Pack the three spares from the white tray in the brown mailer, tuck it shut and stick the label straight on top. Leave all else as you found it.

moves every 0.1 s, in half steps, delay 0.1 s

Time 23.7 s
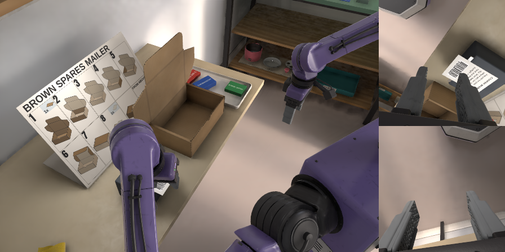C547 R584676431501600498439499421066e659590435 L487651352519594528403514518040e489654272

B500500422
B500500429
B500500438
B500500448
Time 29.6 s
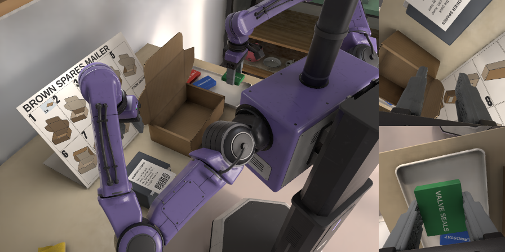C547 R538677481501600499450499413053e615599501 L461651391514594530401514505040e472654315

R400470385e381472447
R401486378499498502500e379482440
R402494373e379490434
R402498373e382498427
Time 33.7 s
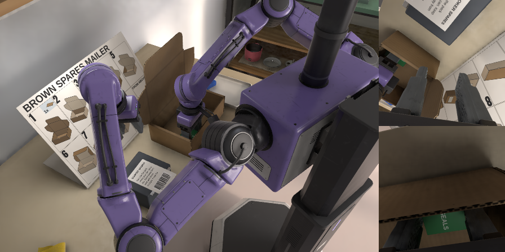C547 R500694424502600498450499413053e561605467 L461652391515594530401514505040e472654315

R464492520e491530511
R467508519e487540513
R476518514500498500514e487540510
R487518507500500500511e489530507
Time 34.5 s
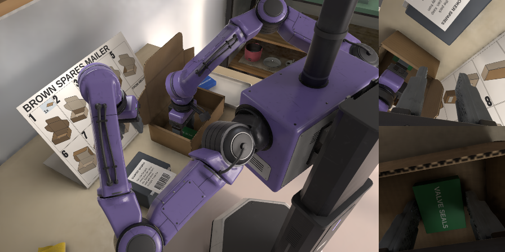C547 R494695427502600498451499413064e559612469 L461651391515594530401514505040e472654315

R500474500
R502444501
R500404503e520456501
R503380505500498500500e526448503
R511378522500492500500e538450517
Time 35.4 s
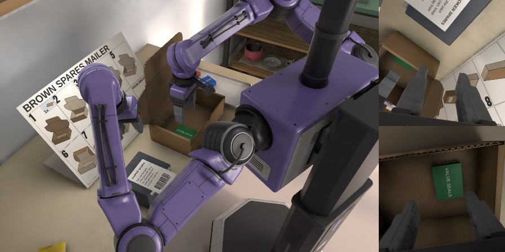C547 R496672432500600498457498410064e567601473 L461652391515594530401514505040e472654315

R559494596499450507500e579518596
R562502598501448508500e585528596
R564504599500448510500
R564506599500446510500
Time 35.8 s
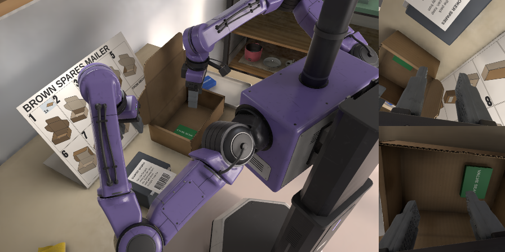C547 R504669445496600497482496402064e578603488 L461651391515594530401514505040e472654315

R563508601499446507503e599544578
R557508602499446507500e593552569
R550510601499448507496e586558558
R537514604501448508500
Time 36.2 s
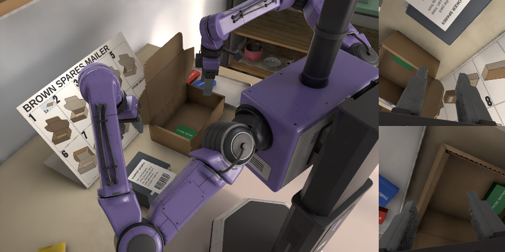C547 R512670460491599495510496401067e593609500 L461651391515594530401514505040e472654315

R529516605501448508497
R517518608500448510500
R508522609500448510500
R496524612500448510500e531564519
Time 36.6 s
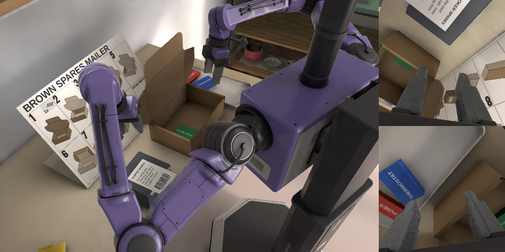C547 R517672476488599492537497407062e605618507 L461651391515594530401514505040e472654315

R489526607501450508500
R488520580501464506500
hold
hold
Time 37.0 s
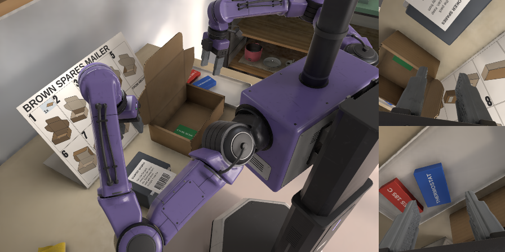C547 R516675490487598488558498419062e609626510 L461651391514594530401514505040e472654315

R499500504
hold
hold
R492534494
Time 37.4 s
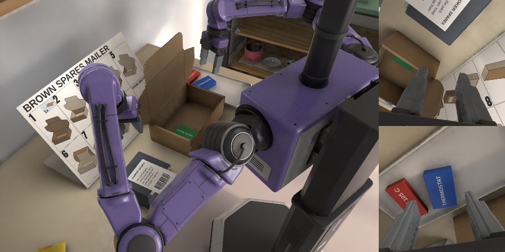C547 R515676493486598488563499422062e609627510 L461651391515594530401514505040e472654315

R483566489
R483586486e482546501
R485584490
R494570495
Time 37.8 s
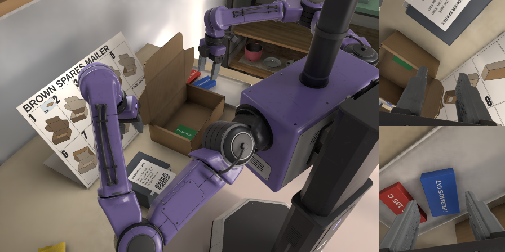C547 R513684492487598488563499422062e607630510 L461651391514594530401514505040e472654315

R498556499
R501536498
R500520500
hold
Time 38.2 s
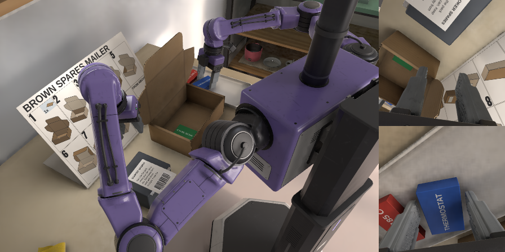C547 R512693492487598488563499422062e606635510 L461651391515594530401514505040e473654315

R500502500500500500479
hold
hold
hold
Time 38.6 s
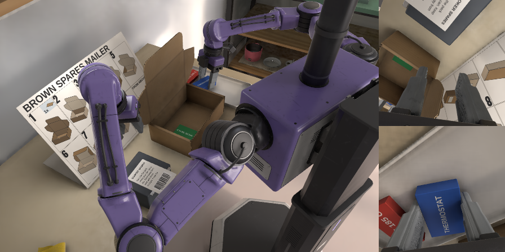C547 R512693492487598488563499422048e606636510 L461652391515594530401514505040e473654315

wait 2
R501476498500500500490
R502452497500498500500
R511420483499496502500e510460500
R520400465500492500500e516452500
R533394442500486500500e521448499
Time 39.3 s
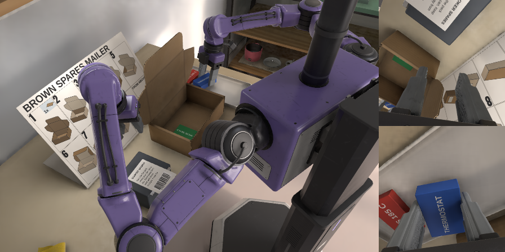C547 R512688491486598488563499423048e606633510 L461652391515594530401514505040e472654315

R544396422500482500500e518446497
R547406409500478500500e517448495
R543414398498474499500e502450491
R522432389498472499500e477456487
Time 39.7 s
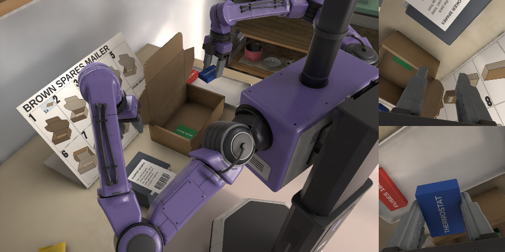C547 R518672481486598487569500428048e609625510 L461651391515594530401514505040e472654315

R495450381498470499500e444466481
R461480382498470499500
R433504391500470500500
R413526400500474500500e382510459
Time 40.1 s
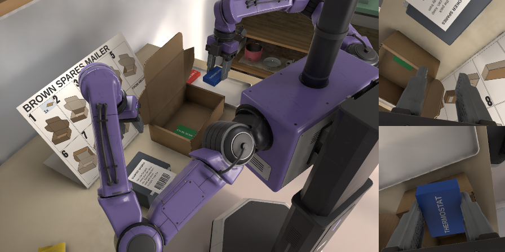C547 R519663464489598485579499439048e604619507 L461651391514594530401514505040e472654315

R410536411500476500500e384518453
R431532435e416520464
R459520462e452512477
Re479512491
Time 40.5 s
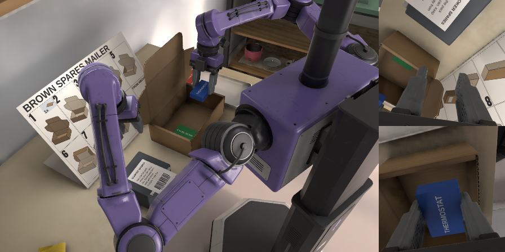C547 R506667449493598484587498450048e586620501 L461652391514594530401514505040e472654315

R495502496
hold
hold
R500518500
